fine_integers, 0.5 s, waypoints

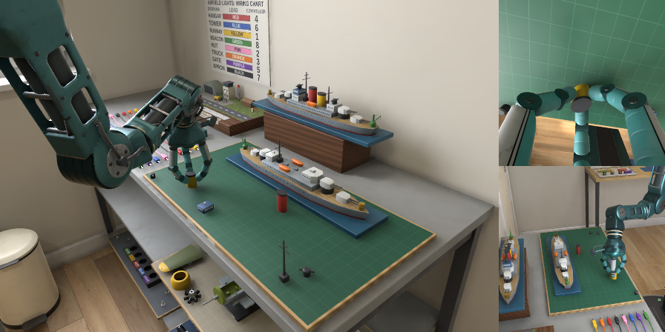R 391 252 47, 0 0 -100, -30 -95 0, 20, tips 0 -17 152, 16 9 152, -16 9 152. Base. Camera 57 -527 491, 49 74 -46, 82 -57 -5
39104,25206,4678,31035,-4709,19,1957,0,-1705,15235,1634,944,15224,-1587,916,15237,0,0,0

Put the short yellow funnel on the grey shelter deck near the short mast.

46597,20142,15103,30207,-8804,-6,473,0,-1301,15081,1228,719,15054,-1011,609,14999,0,0,1
